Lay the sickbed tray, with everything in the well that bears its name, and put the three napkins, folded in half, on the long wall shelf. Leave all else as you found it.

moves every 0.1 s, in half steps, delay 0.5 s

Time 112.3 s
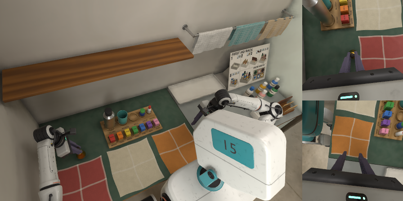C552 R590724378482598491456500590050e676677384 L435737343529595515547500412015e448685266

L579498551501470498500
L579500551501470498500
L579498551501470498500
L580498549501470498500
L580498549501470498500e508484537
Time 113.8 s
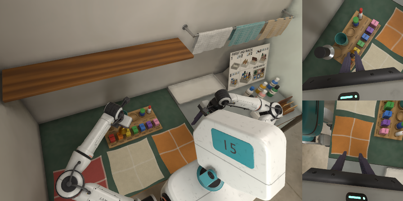C552 R590724378482598491456500590050e676677384 L490725379512595530593500464015e454673290

L498522564502480501500
L492532547502486501500
L491532530
L492526514
L495514504
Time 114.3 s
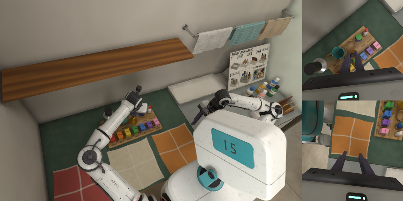C552 R590724378482598491456500590050e676677384 L502727398503595531600499494015e466669310

hold
hold
hold
L498506499
L498512499
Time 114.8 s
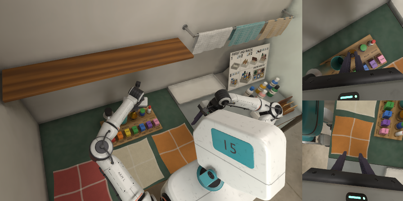C552 R590724378482598491456500590050e676677384 L501734410499595532600499505015e473673319

L498516499
L500516500
L500516500
L500514500
L500508500
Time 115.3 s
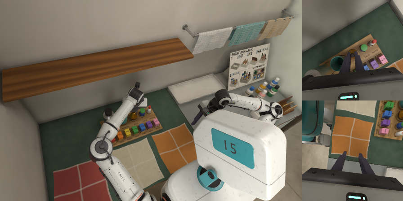C552 R590724378482598491456500590050e676677384 L501736410499595532600499505015e472673319

hold
hold
L500500500500500500519
hold
hold
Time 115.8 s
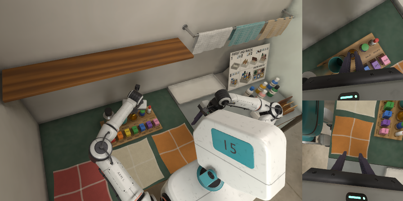C552 R590724378482598491456500590050e676677384 L501740410499595532600499505015e472675319

hold
hold
hold
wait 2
L500488496
L501474487500500500505
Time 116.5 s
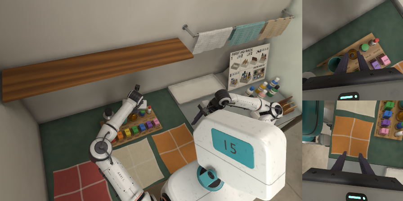C552 R590724378482598491456500590050e676677384 L501740410499595532600499505034e472675319

L503458480
L505450473500502500500
L518454459497512501500
L530466450497522501503
L543484449497528501500
L547498449496532500503e491490485
L549502450495534501500
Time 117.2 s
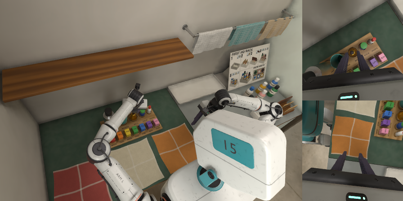C552 R590724378482598491456500590050e676677384 L501733407499595533600499505034e471673317

L552502450495534501504
L550502449496534500500
L547504449496534500503
L547504449495534501500
L549506450495534501500
